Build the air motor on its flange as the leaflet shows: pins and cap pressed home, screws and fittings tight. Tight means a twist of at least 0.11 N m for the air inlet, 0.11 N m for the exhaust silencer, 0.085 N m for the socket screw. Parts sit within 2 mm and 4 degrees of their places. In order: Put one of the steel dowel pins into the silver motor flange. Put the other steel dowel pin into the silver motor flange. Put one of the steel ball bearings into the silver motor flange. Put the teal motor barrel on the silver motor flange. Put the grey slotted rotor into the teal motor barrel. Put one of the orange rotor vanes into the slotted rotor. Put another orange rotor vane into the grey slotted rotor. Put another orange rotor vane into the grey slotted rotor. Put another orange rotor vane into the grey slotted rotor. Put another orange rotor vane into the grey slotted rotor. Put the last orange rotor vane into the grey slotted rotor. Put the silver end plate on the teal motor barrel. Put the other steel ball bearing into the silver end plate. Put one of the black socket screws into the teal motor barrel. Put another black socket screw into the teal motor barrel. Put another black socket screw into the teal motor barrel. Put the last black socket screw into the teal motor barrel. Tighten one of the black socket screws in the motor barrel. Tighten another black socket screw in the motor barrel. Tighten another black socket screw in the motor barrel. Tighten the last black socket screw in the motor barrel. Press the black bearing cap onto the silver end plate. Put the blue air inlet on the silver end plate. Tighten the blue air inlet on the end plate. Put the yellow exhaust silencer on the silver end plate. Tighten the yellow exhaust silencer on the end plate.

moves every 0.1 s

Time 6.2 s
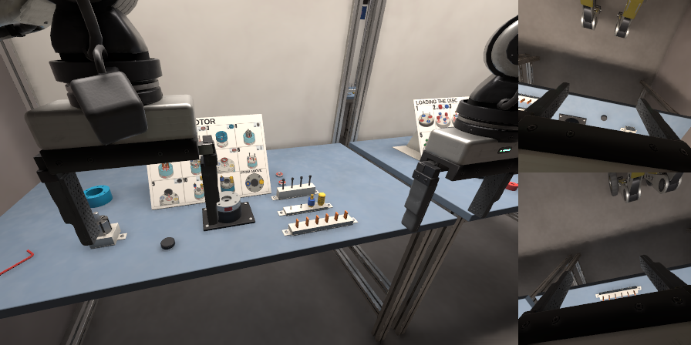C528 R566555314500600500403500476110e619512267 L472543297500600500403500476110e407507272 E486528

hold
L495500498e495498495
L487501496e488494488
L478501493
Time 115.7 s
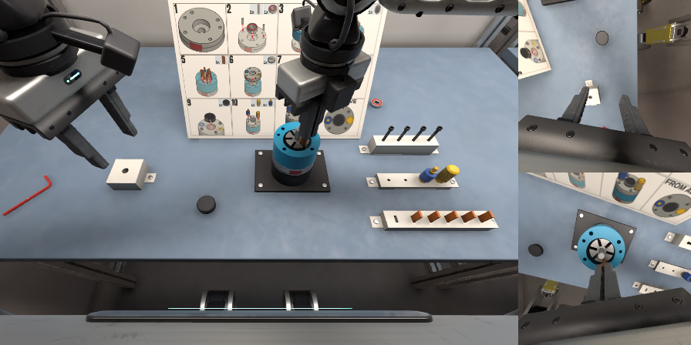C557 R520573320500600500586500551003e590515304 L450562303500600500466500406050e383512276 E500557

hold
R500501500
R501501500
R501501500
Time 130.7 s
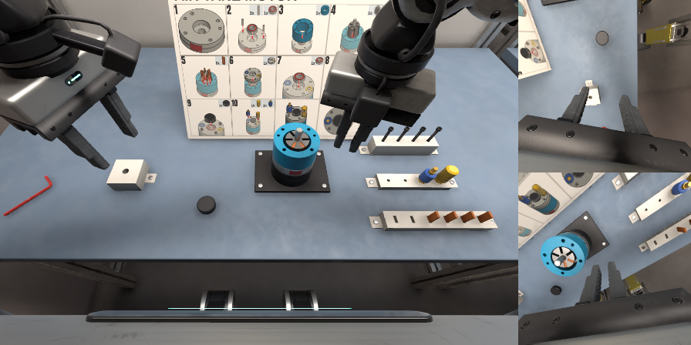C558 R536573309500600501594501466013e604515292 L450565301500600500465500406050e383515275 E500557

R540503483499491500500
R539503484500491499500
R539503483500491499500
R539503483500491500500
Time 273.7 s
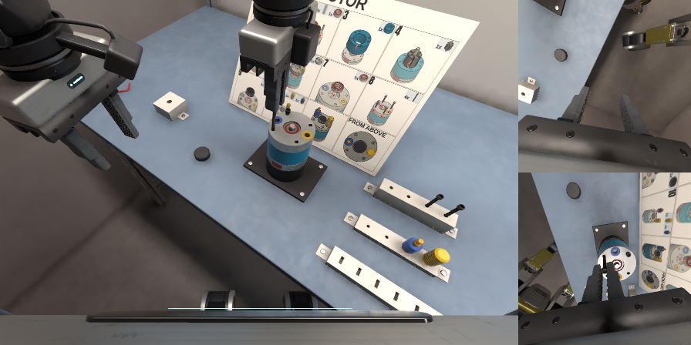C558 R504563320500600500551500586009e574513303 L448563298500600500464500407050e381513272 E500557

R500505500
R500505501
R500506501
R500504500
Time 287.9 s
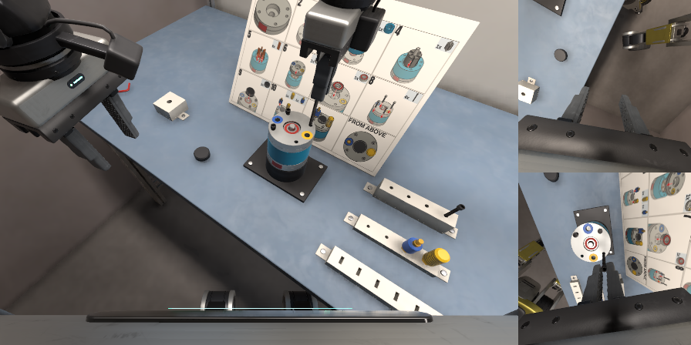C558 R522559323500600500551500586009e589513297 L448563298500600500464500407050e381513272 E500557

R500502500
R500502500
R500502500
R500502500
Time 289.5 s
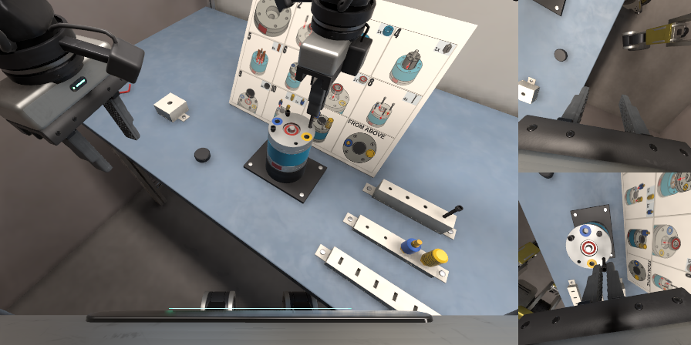C557 R525569327500600500551500586009e592518301 L451566301500600500464500407050e384515275 E500557

R500506500
R500505499
R500505499
R500506500
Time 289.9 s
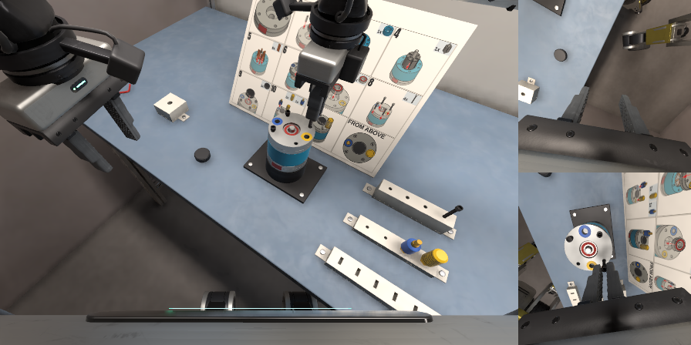C557 R525572326500600500551500586009e592519301 L451566301500600500464500407050e384516275 E500557

R500506500
R500505499
R499505499
R499505499
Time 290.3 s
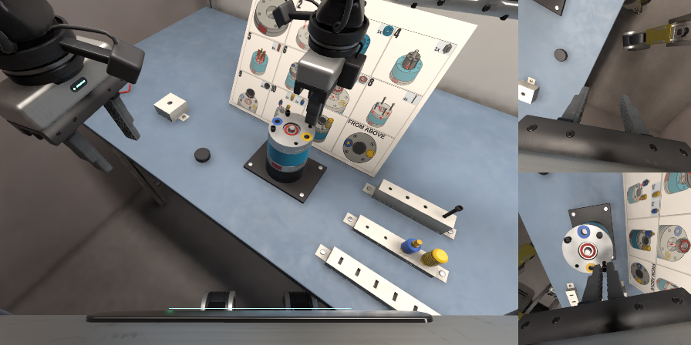C557 R525574326500600500551500586009e592520301 L451566301500600500464500407050e384516275 E500557

R499505500
R499505500
R499505501
R500504501
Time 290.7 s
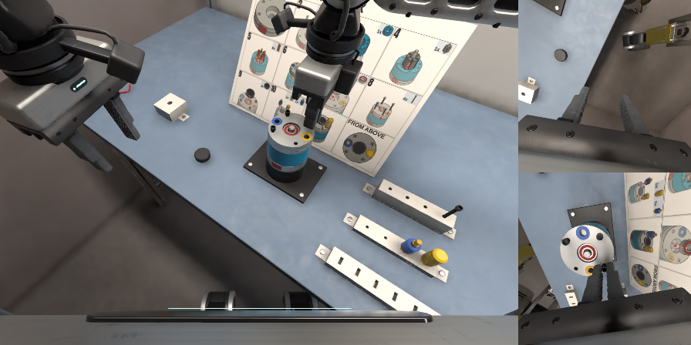C557 R525575326500600500551500586009e592520301 L451565301500600500464500407050e384514275 E500557

R500503501
R500503500
hold
R500502500
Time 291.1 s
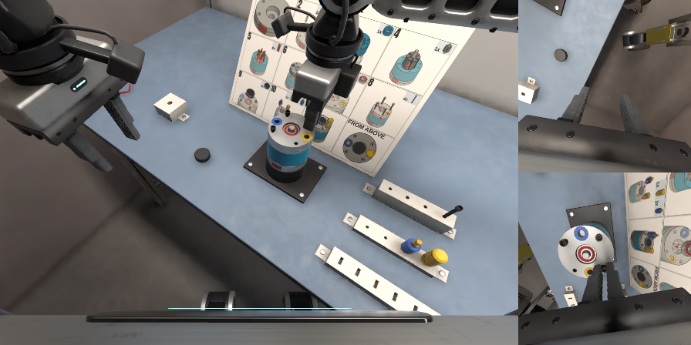C557 R525577326500600500551500586009e592521301 L451565301500600500464500407050e384514275 E500557

R499502500
hold
R500500500
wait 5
R499500500500500500514
R499500500500500500511
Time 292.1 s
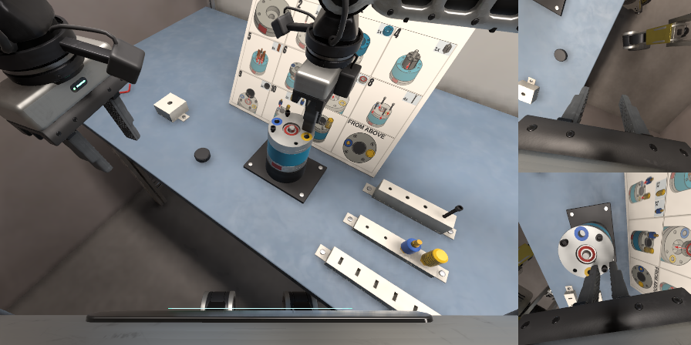C557 R525577326500600500551500586021e592521301 L451565301500600500464500407050e384514275 E500557

hold
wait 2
R500497500
R500493499
R501487500
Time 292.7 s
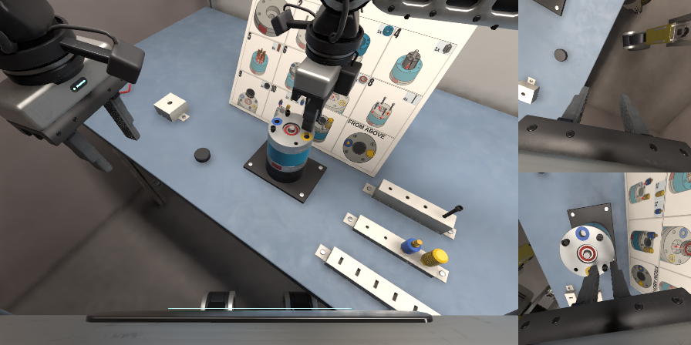C557 R524576326500600500551500586020e592522302 L451566301500600500464500407050e384516275 E500557

R503481500500499501500
R513483493
R527491482
R535497478
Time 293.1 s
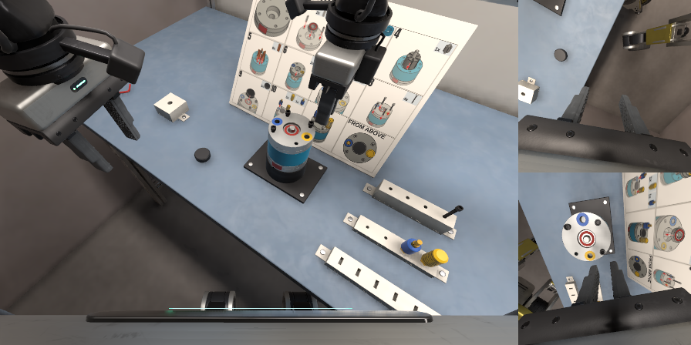C557 R531570323499600500550500587020e599519298 L451566301500600500464500407050e384516275 E500557

R537501478
R538504478
R539506478
R540505478
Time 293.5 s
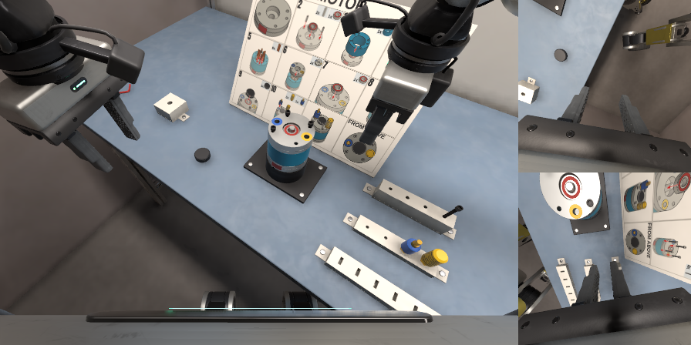C557 R547571313499600501550500586020e614521284 L451566301500600500464500407050e384516275 E500557

R540504477499500499500
R539503477
R538502478
R538502478
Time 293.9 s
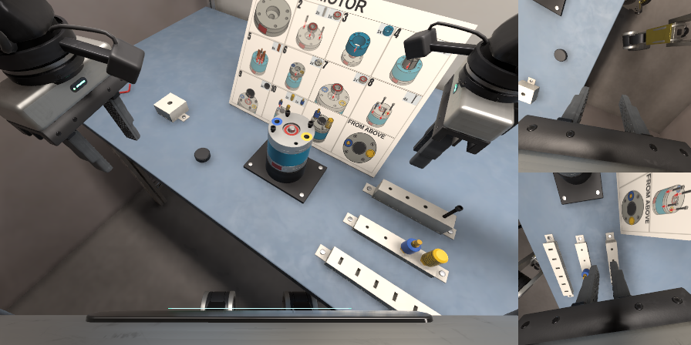C557 R565573303500600500550500586020e626524265 L451566301500600500464500407050e384516275 E500557

R539502478500500500504
R540504479
R539508480499500500497
R530518484
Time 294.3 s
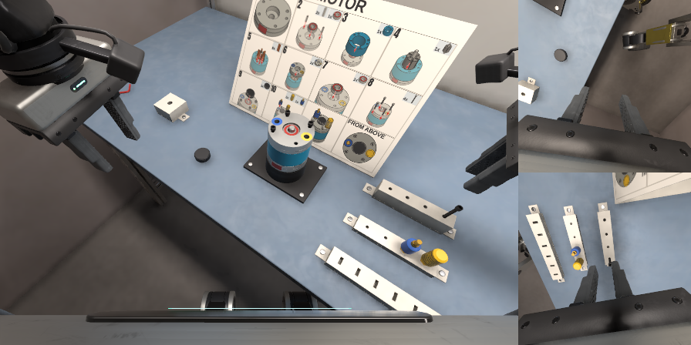C557 R582573294499600500550500586024e632525241 L451565301500600500464500407050e384514275 E500557

R520528490
R511530496500500499500
R505527501
R501520503
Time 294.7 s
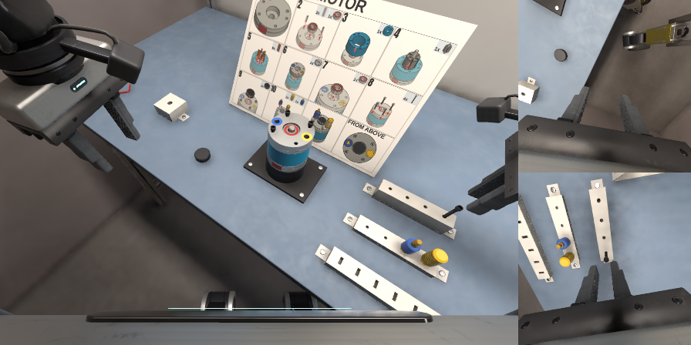C557 R588586291500600499550501586021e632526234 L451565301500600500464500407050e384514275 E500557

R500512502
R500506501
hold
hold
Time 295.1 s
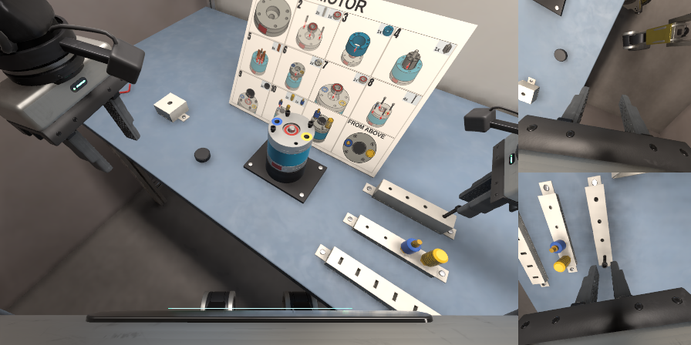C557 R588590292500600500550500586021e632527235 L451566301500600500464500407050e384516275 E500557

R500505500500500500497
R499509501500500500494
R500509501
R501507500
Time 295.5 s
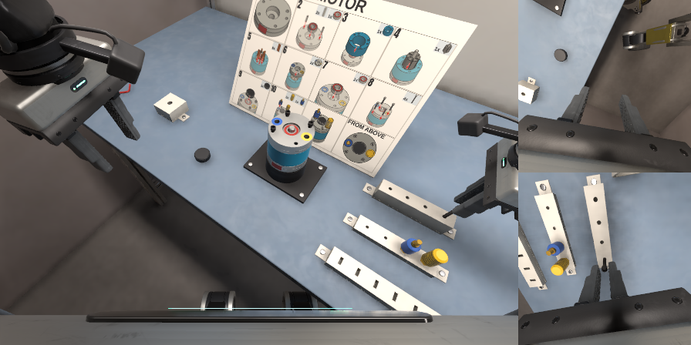C557 R588593293500600500550500586015e632527236 L451566301500600500464500407050e384516275 E500557

hold
hold
hold
R500500500501500500485
